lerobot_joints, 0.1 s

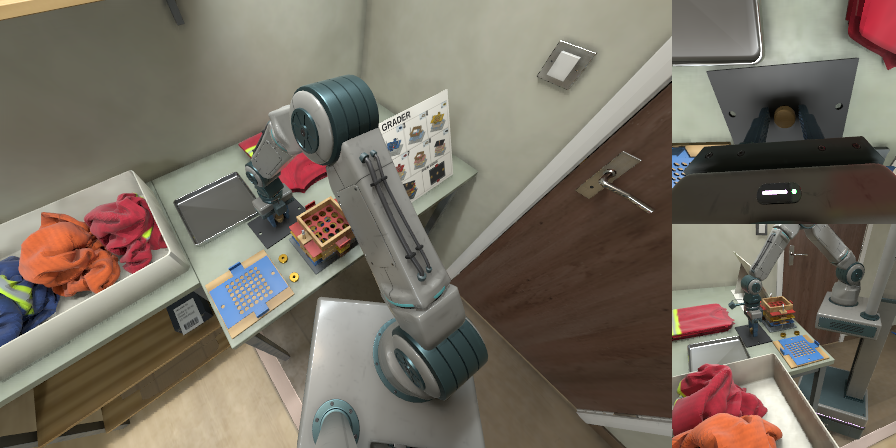R joints -38 46 11 98 -13 38 9, 432 387 18, 0 0 -100, 73 -68 0, 42. Torso joints 505. Base. Head 6 57. Camera -8 157 703, 54 5 -84, 10 -100 0
{"j1.pos": -38.1, "j2.pos": 45.7, "j3.pos": 11.1, "j4.pos": 97.7, "j5.pos": -12.9, "j6.pos": 38.0, "j7.pos": 9.4, "grip.pos": 38, "t1.pos": 505.2, "forward.pos": 0.0, "left.pos": 0.0, "turn_left.pos": 0.0, "pan.pos": 5.7, "tilt.pos": 57.3}

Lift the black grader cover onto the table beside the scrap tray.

{"j1.pos": -37.6, "j2.pos": 43.3, "j3.pos": 11.7, "j4.pos": 97.8, "j5.pos": -12.2, "j6.pos": 40.2, "j7.pos": 9.1, "grip.pos": 38, "t1.pos": 505.1, "forward.pos": 0.0, "left.pos": 0.0, "turn_left.pos": 0.0, "pan.pos": 5.6, "tilt.pos": 57.3}
